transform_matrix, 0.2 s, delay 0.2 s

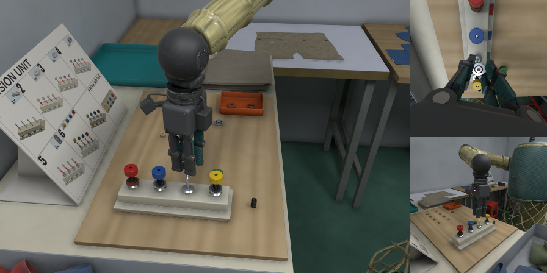R 678 311 931, 0 0 -100, 4 -100 0, 23. Base. Camera 374 843 1426, 36 -73 -58, -90 -44 0
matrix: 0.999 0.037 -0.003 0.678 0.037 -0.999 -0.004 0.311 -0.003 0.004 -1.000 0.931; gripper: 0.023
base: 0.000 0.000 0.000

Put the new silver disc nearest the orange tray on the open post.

matrix: 0.999 0.050 -0.002 0.677 0.050 -0.999 -0.004 0.316 -0.003 0.003 -1.000 0.923; gripper: 0.019
